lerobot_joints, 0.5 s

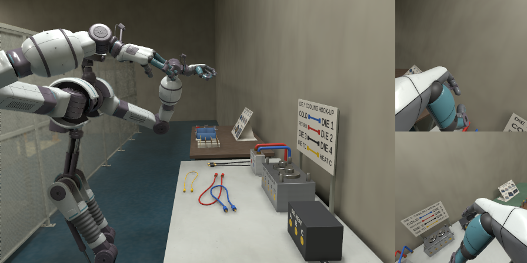R joints 81 115 -34 134 -89 58 -81, 460 -448 623, 56 50 -66, 67 -75 0, 119, tips 21 -14 152, 30 130 154, 6 130 155. L joints 69 28 -19 122 10 -98 88, 752 210 594, 76 -38 -53, -57 -78 -26, 14, tips 24 -34 133, 26 -82 135, 9 -54 93. Torso joints 539. Base. Camera 509 -1639 619, 7 98 -19, 100 -8 -3
{"right_j1.pos": 80.7, "right_j2.pos": 115.1, "right_j3.pos": -33.7, "right_j4.pos": 133.6, "right_j5.pos": -89.1, "right_j6.pos": 58.0, "right_j7.pos": -81.5, "right_grip.pos": 100, "right_thumb_x.pos": 21.3, "right_thumb_y.pos": -13.6, "right_thumb_z.pos": 151.9, "right_index_x.pos": 29.9, "right_index_y.pos": 129.6, "right_index_z.pos": 153.6, "right_middle_x.pos": 5.7, "right_middle_y.pos": 130.2, "right_middle_z.pos": 154.5, "left_j1.pos": 69.1, "left_j2.pos": 27.8, "left_j3.pos": -19.2, "left_j4.pos": 122.2, "left_j5.pos": 9.9, "left_j6.pos": -98.3, "left_j7.pos": 88.4, "left_grip.pos": 12, "left_thumb_x.pos": 24.0, "left_thumb_y.pos": -34.2, "left_thumb_z.pos": 133.3, "left_index_x.pos": 25.9, "left_index_y.pos": -82.3, "left_index_z.pos": 134.8, "left_middle_x.pos": 8.5, "left_middle_y.pos": -54.2, "left_middle_z.pos": 92.7, "t1.pos": 539.4, "forward.pos": 0.0, "left.pos": 0.0, "turn_left.pos": 0.0}

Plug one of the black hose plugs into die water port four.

{"right_j1.pos": 80.8, "right_j2.pos": 115.2, "right_j3.pos": -33.5, "right_j4.pos": 133.7, "right_j5.pos": -89.0, "right_j6.pos": 58.1, "right_j7.pos": -81.4, "right_grip.pos": 100, "right_thumb_x.pos": 21.2, "right_thumb_y.pos": -13.5, "right_thumb_z.pos": 151.9, "right_index_x.pos": 30.0, "right_index_y.pos": 129.5, "right_index_z.pos": 153.6, "right_middle_x.pos": 5.7, "right_middle_y.pos": 130.2, "right_middle_z.pos": 154.5, "left_j1.pos": 69.1, "left_j2.pos": 28.0, "left_j3.pos": -19.0, "left_j4.pos": 122.4, "left_j5.pos": 10.0, "left_j6.pos": -98.4, "left_j7.pos": 88.4, "left_grip.pos": 12, "left_thumb_x.pos": 24.5, "left_thumb_y.pos": -33.8, "left_thumb_z.pos": 133.3, "left_index_x.pos": 25.9, "left_index_y.pos": -82.5, "left_index_z.pos": 134.9, "left_middle_x.pos": 9.0, "left_middle_y.pos": -54.4, "left_middle_z.pos": 92.1, "t1.pos": 539.4, "forward.pos": 75.5, "left.pos": -76.9, "turn_left.pos": -2.7}
